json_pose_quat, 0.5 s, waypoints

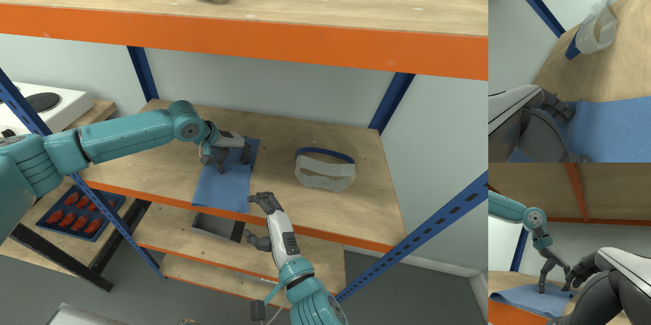R 371 64 994, 49 69 -53, 74 0 67, 61, tips 15 9 124, 21 85 125, 4 85 125. L 542 156 963, 1 0 -100, -77 64 -1, 62, tips 14 -11 124, 21 -87 125, 4 -88 125. Camera 121 19 1442, 67 16 -73, 24 -97 0
{"right": {"position": [0.371, 0.064, 0.994], "rotation": [0.010, -0.518, -0.706, -0.482], "gripper": 0.061, "thumb": [0.015, 0.009, 0.124], "index": [0.021, 0.085, 0.125], "middle": [0.004, 0.085, 0.125]}, "left": {"position": [0.542, 0.156, 0.963], "rotation": [0.002, -0.423, 0.906, -0.003], "gripper": 0.062, "thumb": [0.014, -0.011, 0.124], "index": [0.021, -0.087, 0.125], "middle": [0.004, -0.088, 0.125]}}

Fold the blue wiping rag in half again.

{"right": {"position": [0.372, 0.065, 0.993]}, "left": {"position": [0.526, 0.156, 0.959], "rotation": [-0.001, -0.407, 0.914, -0.003], "gripper": 0.078, "thumb": [0.016, 0.001, 0.124], "index": [0.021, -0.092, 0.125], "middle": [0.004, -0.091, 0.125]}}
